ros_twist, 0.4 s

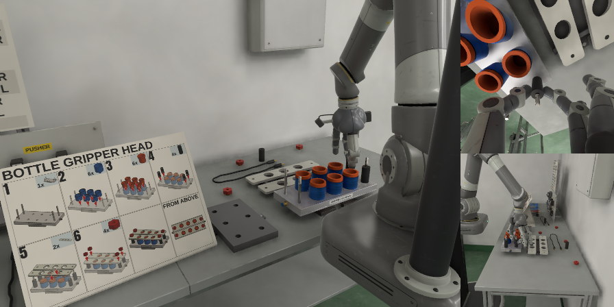R 404 -234 100, -6 -11 -99, 79 -62 2, 18, tips 0 -22 175, 30 95 176, 0 20 178, -30 95 176. Base. Camera -268 625 524, 80 -48 -36, -53 -85 -4

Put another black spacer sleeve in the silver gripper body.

twist: {linear: {x: 0.000, y: 0.000, z: -0.008}, angular: {x: 0.00, y: 0.00, z: 0.00}}
gripper: {position: 0.003}
thumb: {thumb_x: 0.000, thumb_y: 0.000, thumb_z: 0.003}
index: {index_x: 0.000, index_y: 0.000, index_z: 0.000}
middle: {middle_x: 0.000, middle_y: 0.004, middle_z: 0.003}
ring: {ring_x: 0.000, ring_y: 0.000, ring_z: 0.000}
cmd_vel: {linear: {x: 0.000, y: 0.000}, angular: {z: 0.000}}
